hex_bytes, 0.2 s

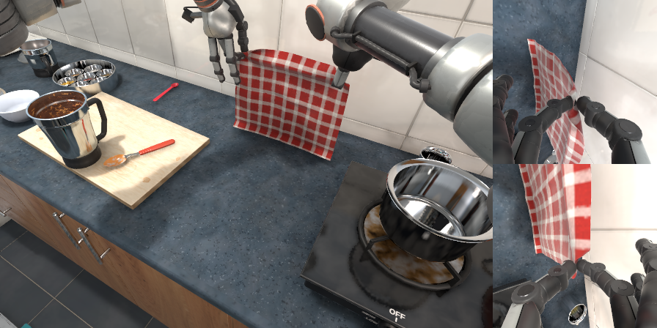R 209 302 587, 11 84 53, 46 -51 72, 0, tips 0 -7 146, 23 77 145, 0 9 148, -23 77 145. L -8 302 709, 40 84 37, 38 -52 77, 0, tips 0 11 146, 23 -78 145, 0 -6 148, -23 -78 145. Camera 1418, 1 69 72, 100 -1 0

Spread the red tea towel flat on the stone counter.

7DC40D7DDA317EF810FFF80080080080080080080080080080080080082C4127DDA3080F7EEFFB800800800800800800800800800800800800
